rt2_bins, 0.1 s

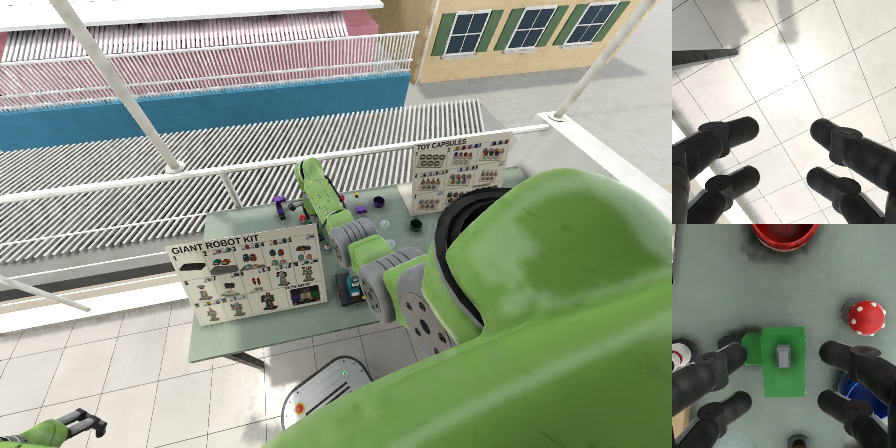R 611 -282 72, 0 0 -100, 99 -10 0, 46, tips 19 -31 146, 18 31 147, -18 31 146, -18 -31 147. L 323 466 144, 0 1 -100, -62 78 1, 32, tips 18 24 147, 18 -24 147, -18 -24 146, -18 24 147. Base. Camera 94 -39 850, 48 -32 -82, -55 -84 0

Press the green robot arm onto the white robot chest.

0 128 128 128 128 128 128 198 128 132 128 128 124 128 128 124 128 128 132 128 128 128 128 128 128 128 191 128 128 128 128 128 128 128 128 128 128 128 128 128 128 128
